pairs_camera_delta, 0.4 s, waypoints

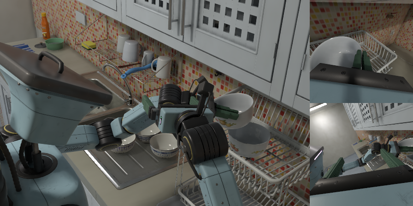R 36 -4 906, -28 -38 88, 95 2 31, 110. L 247 36 1195, 96 24 12, -7 66 -75, 5. Camera 1101, 2 -88 -47

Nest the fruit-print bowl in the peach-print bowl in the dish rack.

R: position x=+0 y=+0 z=+0 | L: position x=+56 y=+32 z=-4 rotation rx=+0.2 ry=+0.6 rz=+3.0 grip=-5
